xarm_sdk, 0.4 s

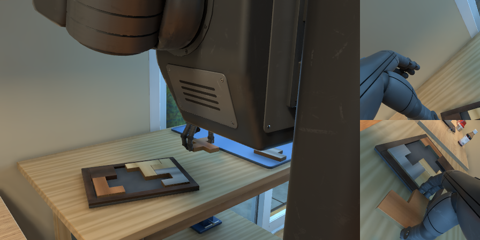R 450 -204 872, 0 0 -100, 4 100 0, 58, tips 13 5 105, 19 75 105, 5 75 105, -8 34 48, -18 34 43. L 513 -25 1144, 0 0 -100, -100 0 0, 81, tips 13 10 103, 18 -89 104, 3 -90 105, -11 -90 102, -24 -88 86. Base. Camera -269 368 1204, 79 -55 -27, -57 -82 1
right.set_servo_cartesian([449.8, -203.9, 872.5, -179.8, 0.0, 177.5])
right.set_gripper_position(614)
right.move_thumb(12.9, 4.7, 104.8)
right.move_index(19.5, 75.4, 105.5)
right.move_middle(5.3, 75.5, 105.1)
right.move_ring(-8.4, 34.4, 47.8)
right.move_little(-18.1, 33.8, 43.5)
left.set_servo_cartesian([513.5, -25.1, 1143.7, 179.9, 0.2, -89.9])
left.set_gripper_position(850)
left.move_thumb(12.6, 10.3, 103.3)
left.move_index(17.7, -89.0, 104.3)
left.move_middle(3.3, -89.5, 105.3)
left.move_ring(-10.5, -90.1, 102.1)
left.move_little(-23.7, -87.9, 85.7)
base.move(0.0, 0.0, 0.0)

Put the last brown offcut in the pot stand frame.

right.set_servo_cartesian([420.9, -107.1, 872.2, -180.0, -0.1, 217.9])
right.set_gripper_position(457)
right.move_thumb(13.9, 22.5, 103.7)
right.move_index(19.7, 66.3, 105.6)
right.move_middle(5.6, 66.4, 104.1)
right.move_ring(-8.5, 34.1, 48.3)
right.move_little(-17.7, 33.9, 43.5)
left.set_servo_cartesian([513.4, -25.1, 1144.0, 179.9, 0.1, -89.9])
base.move(0.1, 0.2, 0.0)
